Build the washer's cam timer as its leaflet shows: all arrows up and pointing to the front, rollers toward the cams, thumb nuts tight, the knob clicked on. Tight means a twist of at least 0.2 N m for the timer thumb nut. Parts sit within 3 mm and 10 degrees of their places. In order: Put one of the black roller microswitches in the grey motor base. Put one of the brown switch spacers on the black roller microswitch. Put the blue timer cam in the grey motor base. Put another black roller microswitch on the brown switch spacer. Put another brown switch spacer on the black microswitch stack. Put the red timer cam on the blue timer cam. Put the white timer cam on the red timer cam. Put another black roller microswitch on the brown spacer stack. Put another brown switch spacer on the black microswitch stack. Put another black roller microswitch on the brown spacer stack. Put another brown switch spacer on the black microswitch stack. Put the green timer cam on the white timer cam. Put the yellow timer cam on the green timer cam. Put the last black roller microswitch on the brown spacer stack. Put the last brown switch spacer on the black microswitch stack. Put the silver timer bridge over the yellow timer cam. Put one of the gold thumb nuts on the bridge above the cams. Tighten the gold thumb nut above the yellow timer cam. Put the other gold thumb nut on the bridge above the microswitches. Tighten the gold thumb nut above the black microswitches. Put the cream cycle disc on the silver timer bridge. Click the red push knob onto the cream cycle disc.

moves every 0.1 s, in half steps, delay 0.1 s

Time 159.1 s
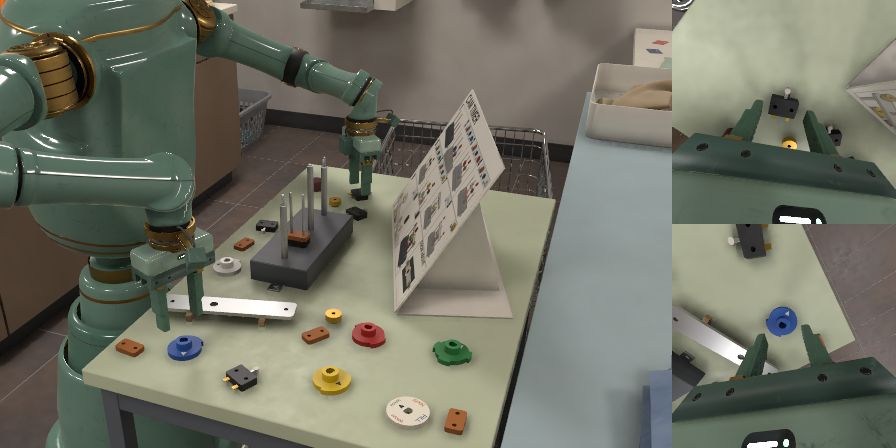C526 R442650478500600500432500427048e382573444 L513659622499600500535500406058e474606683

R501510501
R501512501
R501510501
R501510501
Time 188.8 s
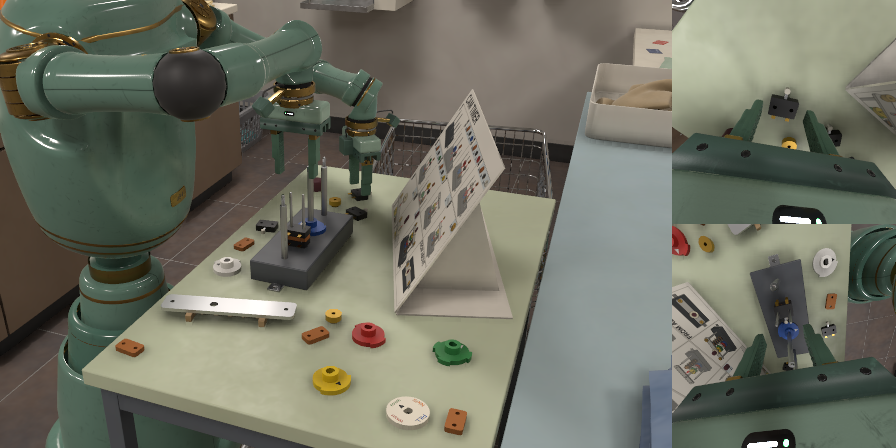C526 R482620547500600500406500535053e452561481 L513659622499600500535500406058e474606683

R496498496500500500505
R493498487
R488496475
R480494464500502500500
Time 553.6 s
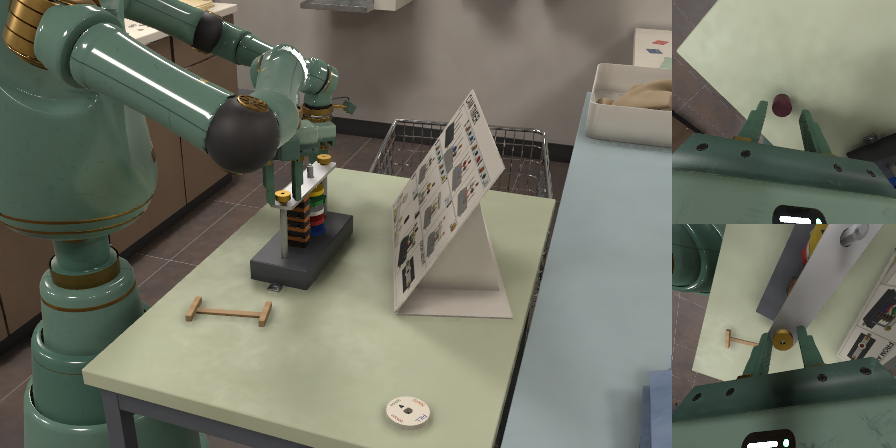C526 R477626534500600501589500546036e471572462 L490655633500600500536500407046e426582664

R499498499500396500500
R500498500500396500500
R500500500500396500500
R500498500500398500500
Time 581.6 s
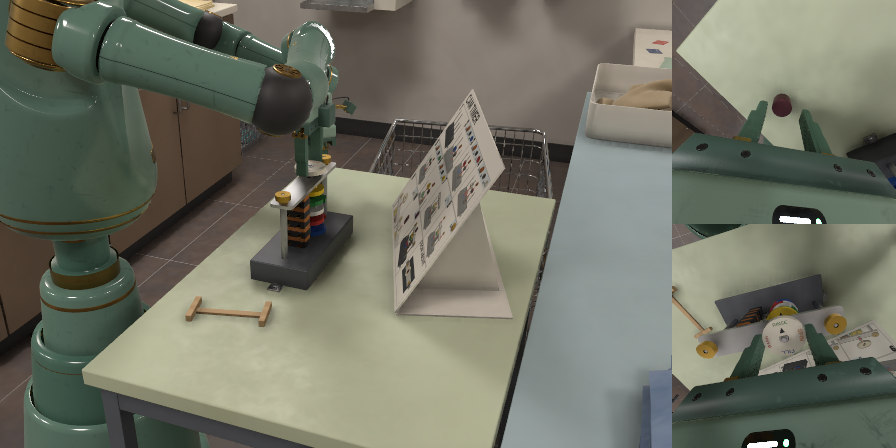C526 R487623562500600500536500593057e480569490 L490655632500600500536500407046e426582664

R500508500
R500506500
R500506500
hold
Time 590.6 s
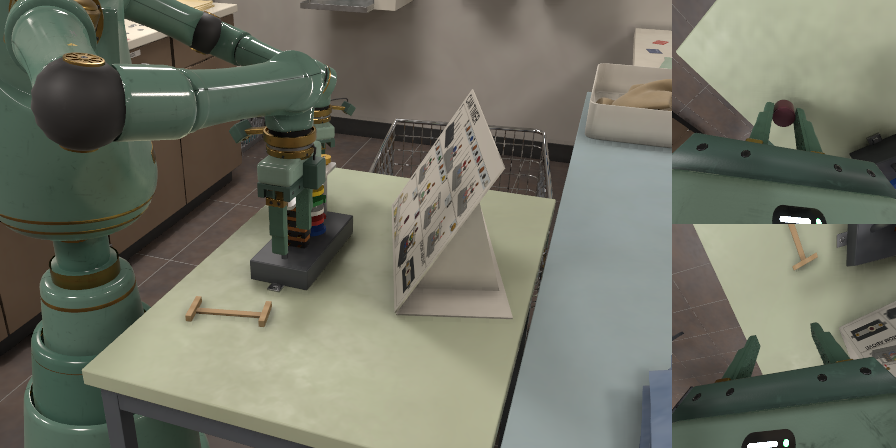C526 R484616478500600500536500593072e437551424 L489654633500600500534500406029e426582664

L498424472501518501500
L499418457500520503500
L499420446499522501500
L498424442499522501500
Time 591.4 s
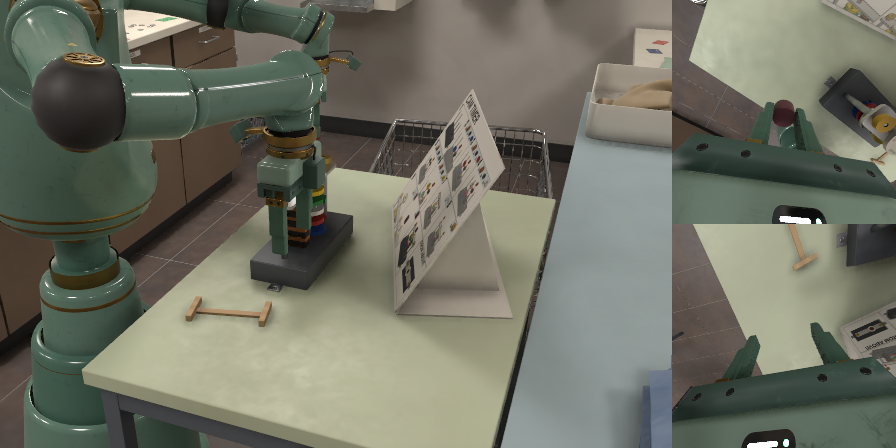C526 R484616478500600500536500593072e437551424 L488623612500600501504501400029e435568663

L499456416500522500500
L501468409500522500500
L500480405500522500500
L497488402500522500500
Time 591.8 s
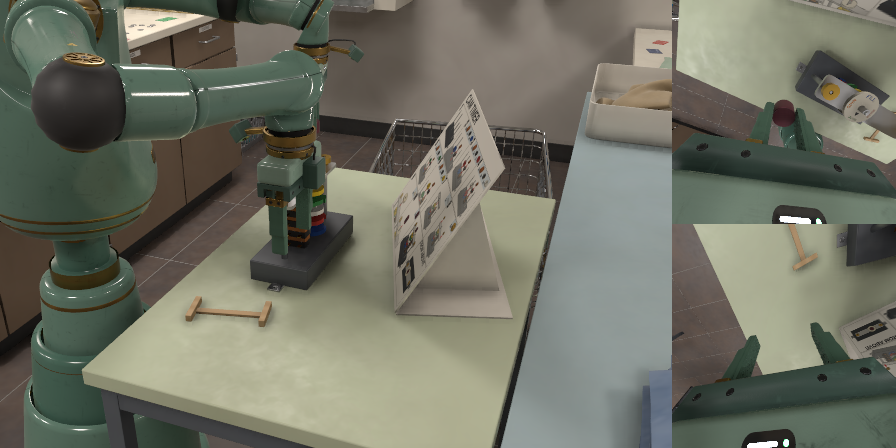C526 R484616478500600500536500593072e437551424 L488614593500600501488501401029e444563653

L497492405499522499500
L498496409499520499500
L499500416499518499500
L500504426500516500500
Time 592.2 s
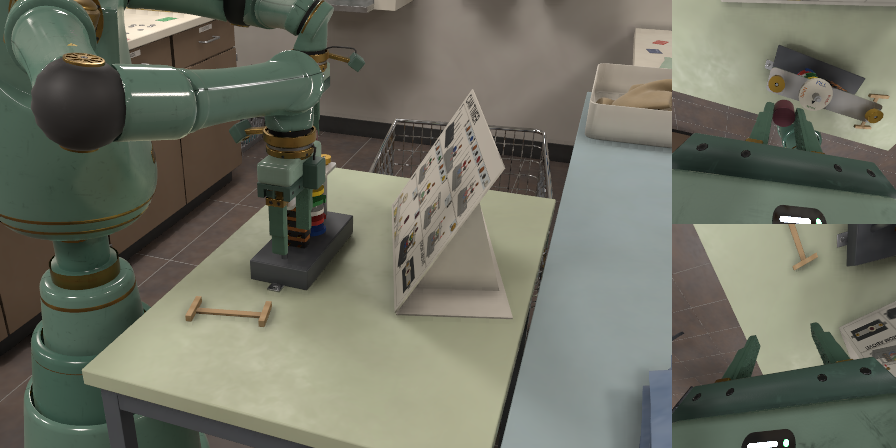C526 R484616478500600500536500593072e437551424 L488613573500600501472501404029e451562637

L501512445500512500500
L502520460499506499500
L501518477
L500512492
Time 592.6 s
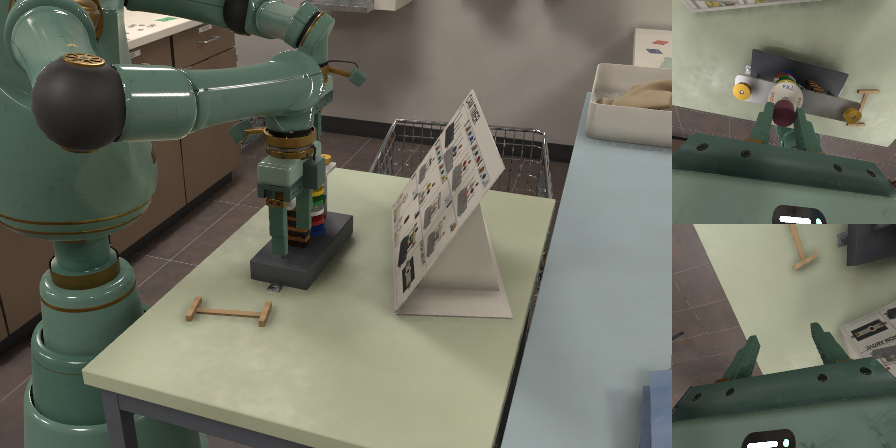C526 R484616478500600500536500593072e437551424 L488616562500600501465501406029e453564626

L499508499
L500502500
hold
hold
hold
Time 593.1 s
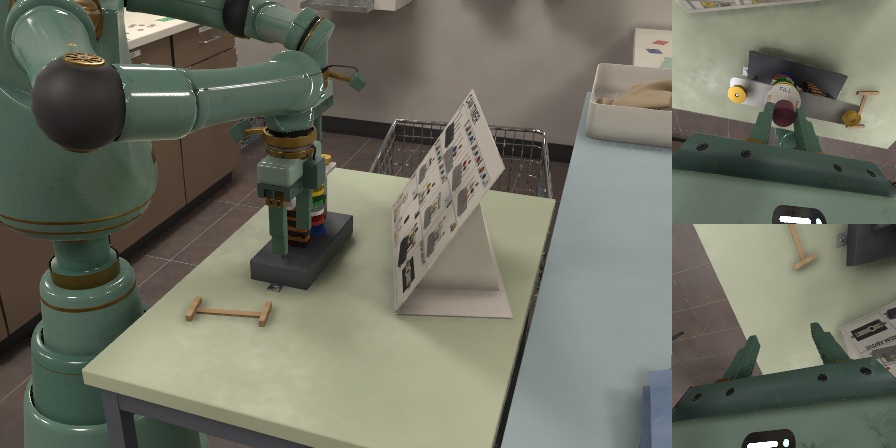C526 R484616478500600500536500593072e437551424 L488617561500600501465501406029e453565625

L500500503
L500502503
L500504503
L499504501
L500504500
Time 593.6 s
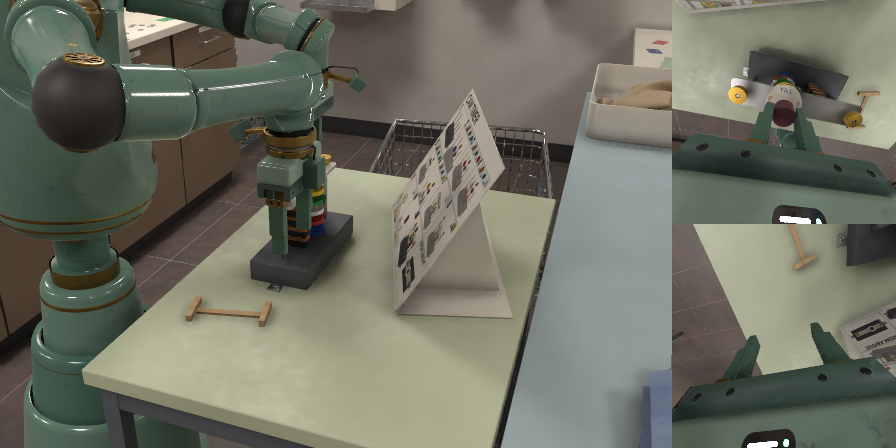C526 R484616478500600500536500593072e437551424 L488618562500600501465501406029e453566625

L500504500
hold
L497502500
L497504500
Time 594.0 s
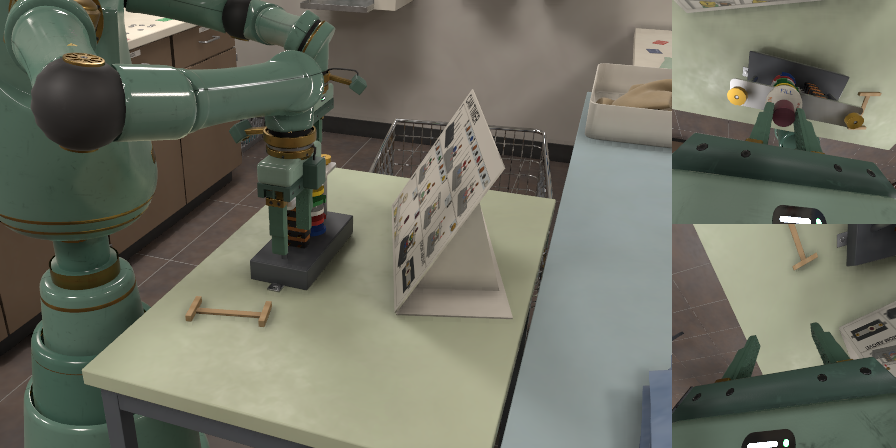C526 R484616478500600500536500593072e437551424 L488619562500600501465501406029e453566625

L500504500
L500504500
L500504500
L499504501
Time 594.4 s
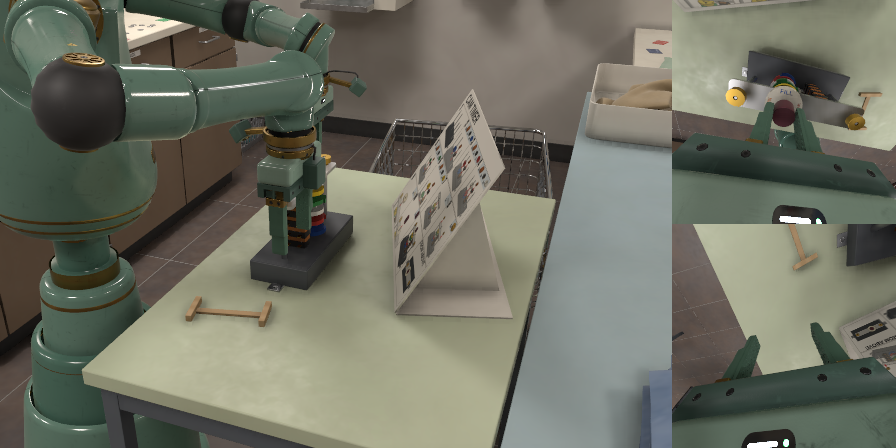C526 R484616478500600500536500593072e437551424 L488620561500600501465501406029e453567625

L499504501
hold
L500502500
L500504500
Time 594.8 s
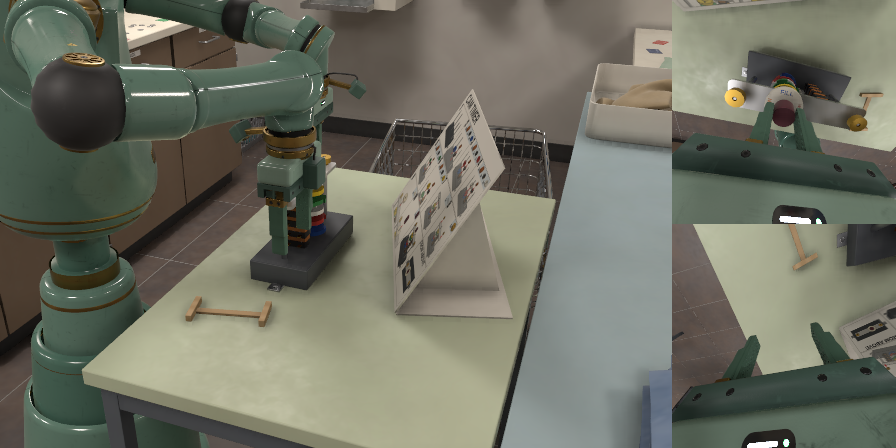C526 R484616478500600500536500593072e437551424 L488621562500600501465501406029e452567625

L500504500
L500504500
hold
L500502500
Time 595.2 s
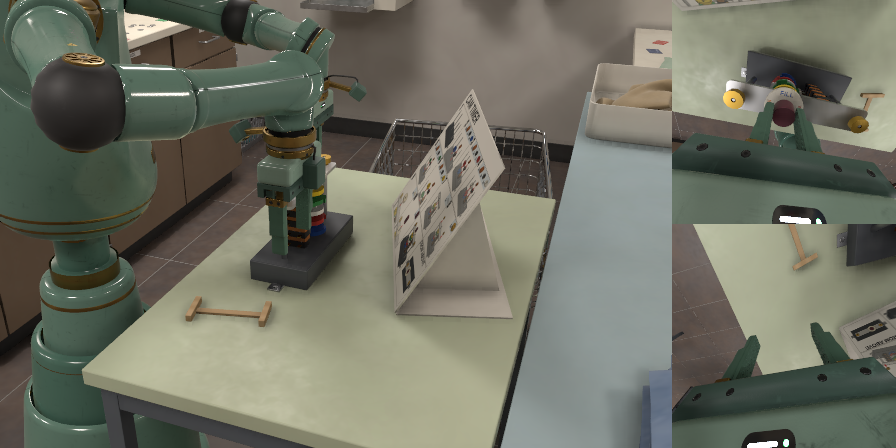C526 R484616478500600500536500593072e437551424 L488622562500600501465501406029e452568624

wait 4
L499502501
hold
L500504500
hold
L500504500
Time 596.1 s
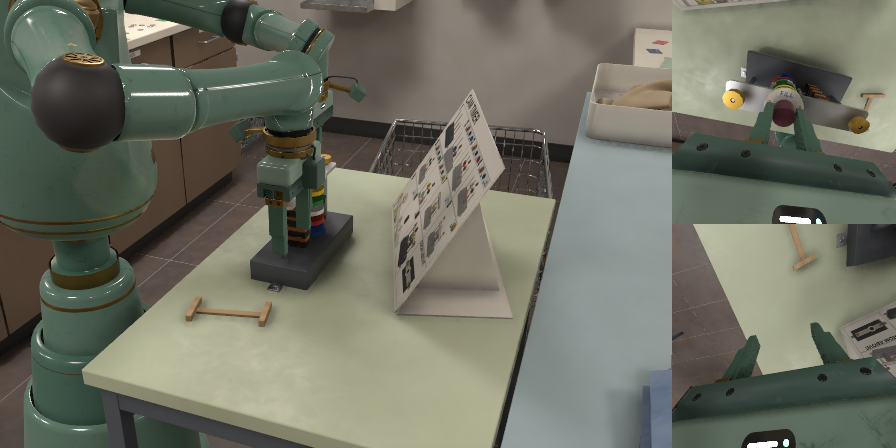C526 R484616478500600500536500593072e437551424 L488622562500600501465501406029e452568624

L500506500
R500500500
L500508500
hold
hold
L500510500
L501512501
hold
L500500500
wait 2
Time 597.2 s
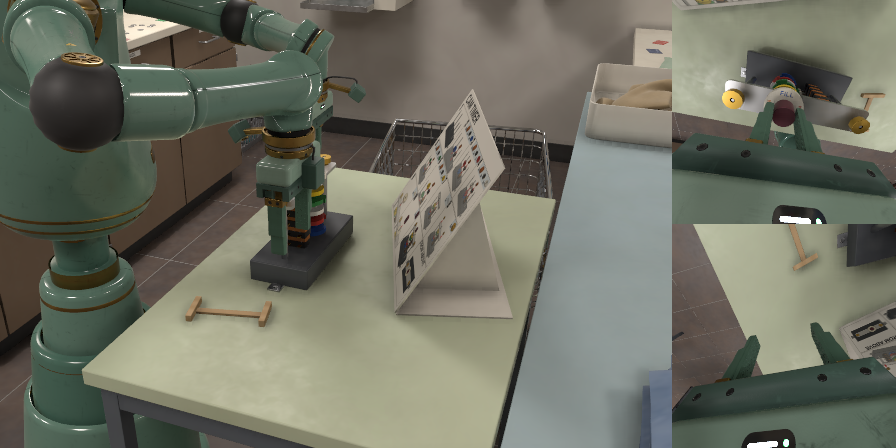C526 R484616478500600500536500593072e437551424 L488622562500600501465501406029e452569624

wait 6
L501498499
hold
L500498500
L501496501
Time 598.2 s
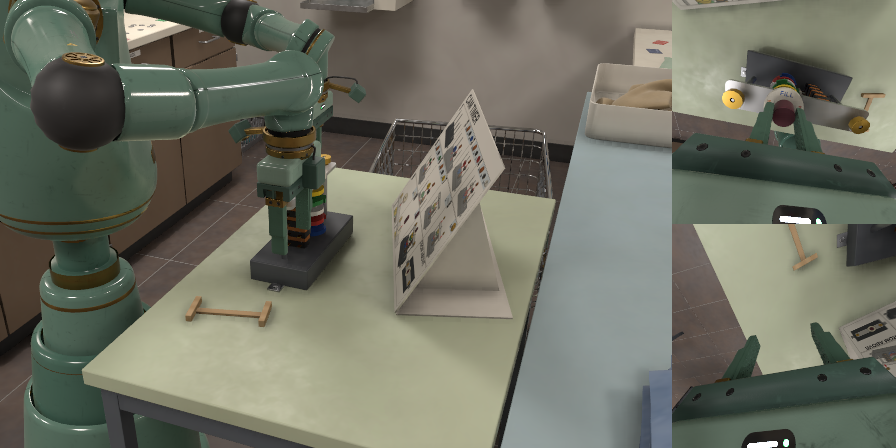C526 R484616478500600500536500593072e437551424 L488622562500600501465501406029e452568624

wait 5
L500500500
hold
hold
hold
L500500500500500500531
hold
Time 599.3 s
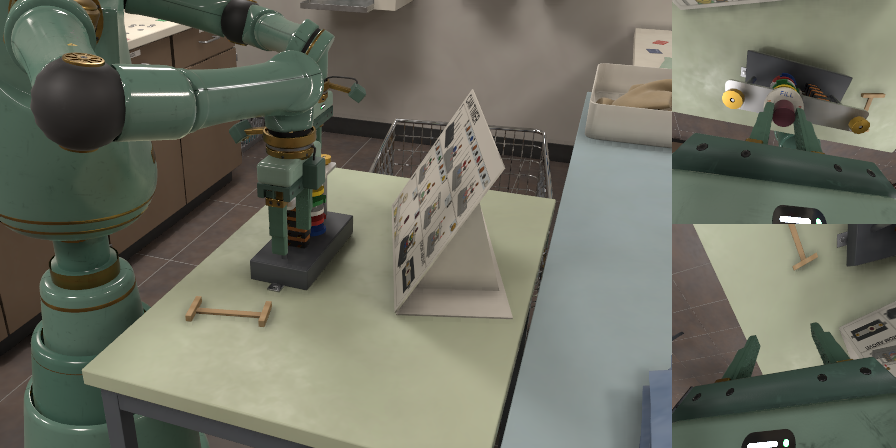C526 R484616478500600500536500593072e437551424 L488622562500600501465501406029e452568624

hold
hold
L499488501
L499462501
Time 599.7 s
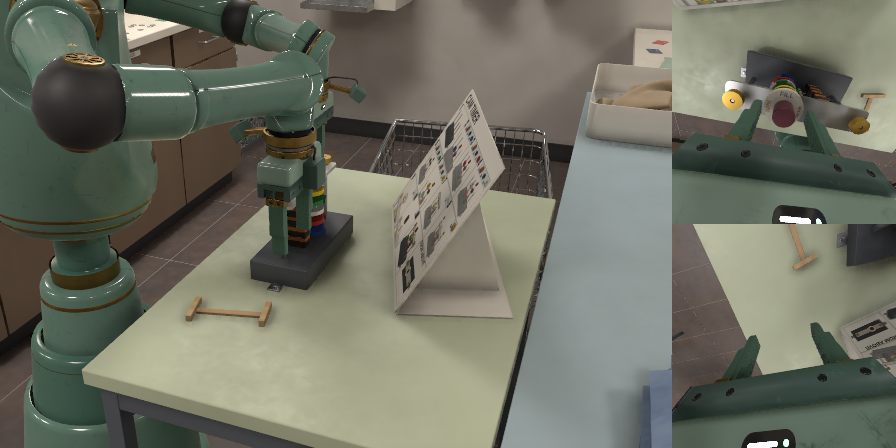C526 R484616478500600500536500593072e437551424 L488622561500600501465501406060e452568624

L501440501
L500434500
L500444497
L499470499
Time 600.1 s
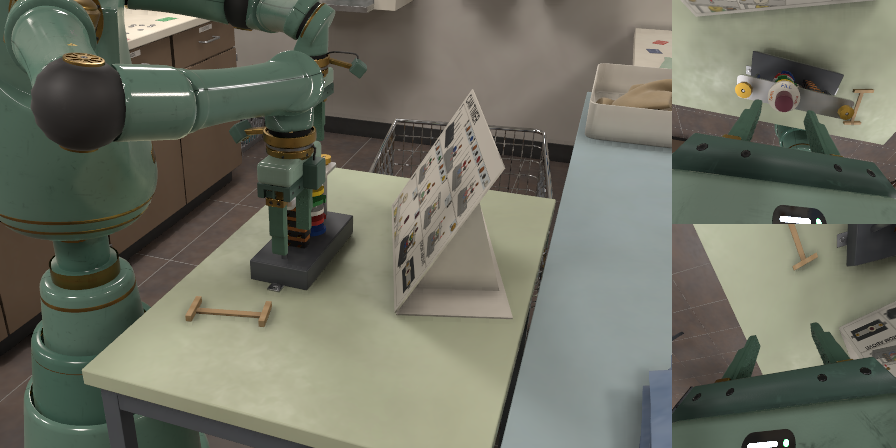C526 R484616478500600500536500593072e437551424 L488610562500600500465501406060e454561625

hold
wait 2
L500498500
L498498504
L496496517
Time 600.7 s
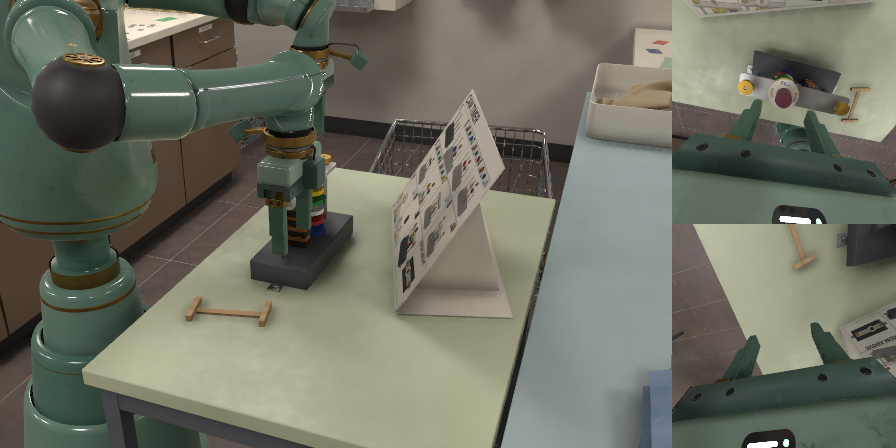C526 R484616478500600500536500593072e437551424 L489608561500600501465501406060e454559625

L494492538
L492488562
L488488582
L486488591
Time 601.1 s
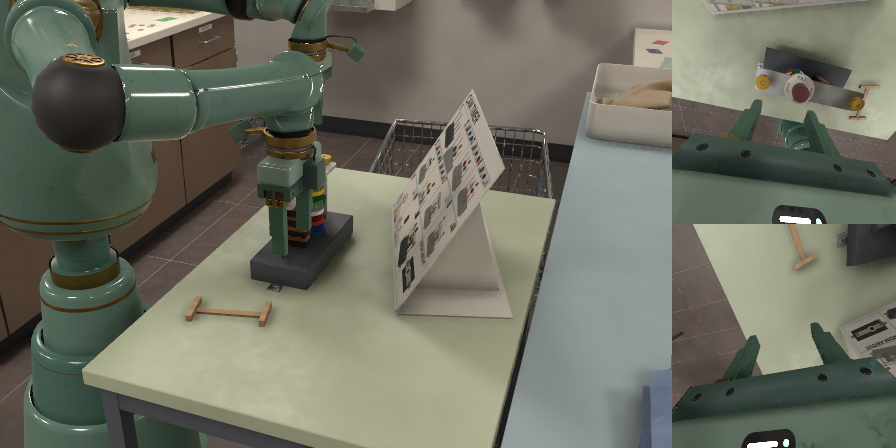C526 R484616478500600500536500593072e437551424 L487606571500600501465501406060e453558633

L486486594
L489486594
L489486594
L488484593
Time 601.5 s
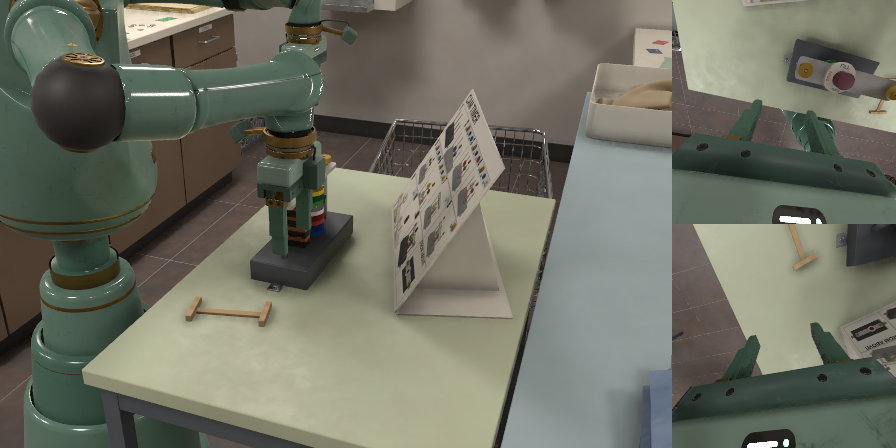C526 R484616478500600500536500593072e437551424 L485603592501600500465500406060e446556650

L489486583
L492492559
L494496532
L497498514
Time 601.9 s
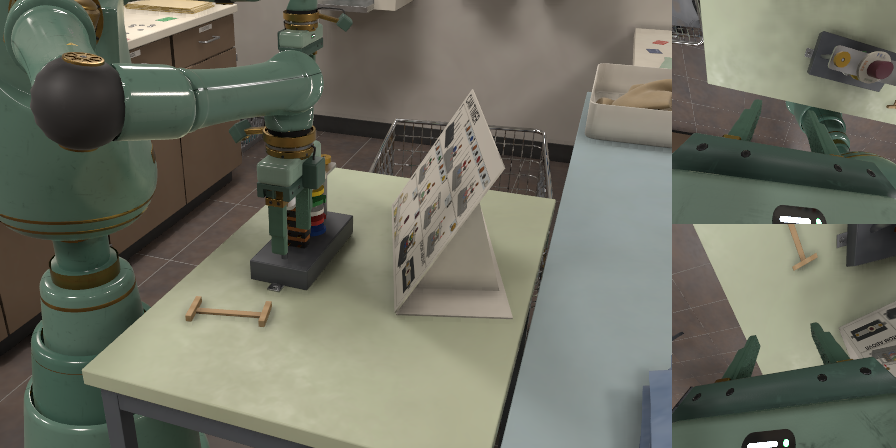C526 R484616478500600500536500593072e437551424 L483601607500600500465500406060e438555663

hold
hold
hold
hold
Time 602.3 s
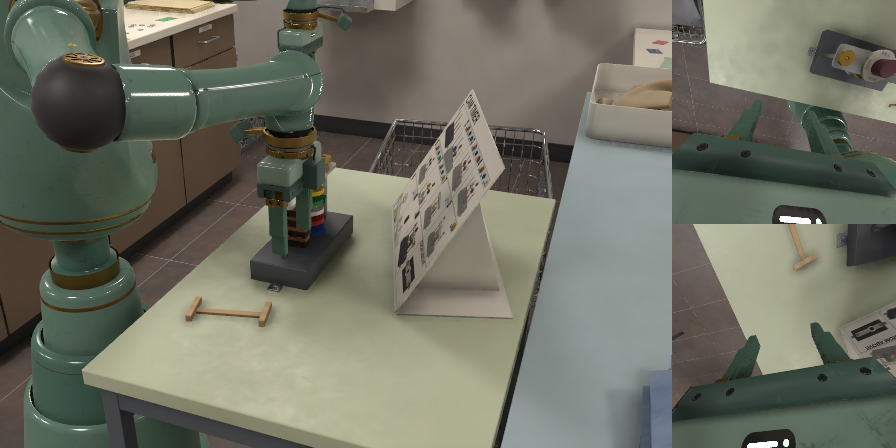C526 R484616478500600500536500593072e437551424 L483601608500600501465501406060e437555664

hold
hold
hold
hold
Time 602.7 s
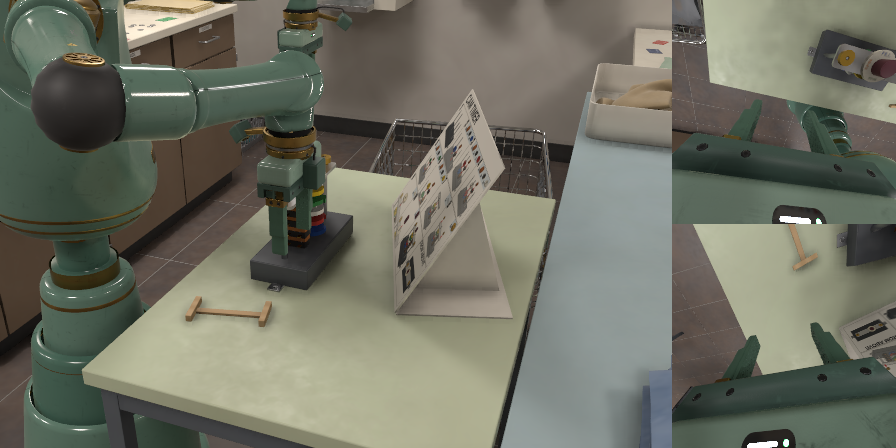C526 R484616478500600500536500593072e437551424 L483601608500600501465501406060e437555664

hold
hold
hold
hold
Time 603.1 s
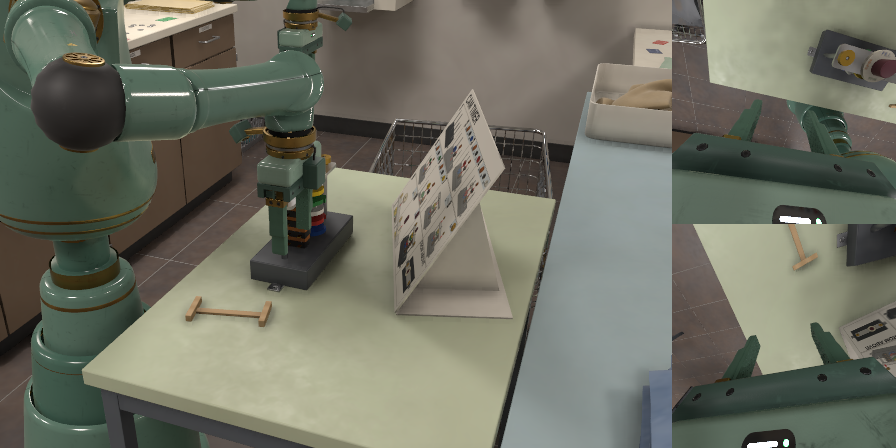C526 R484616478500600500536500593072e437551424 L483601608500600501465501406060e437555664

done
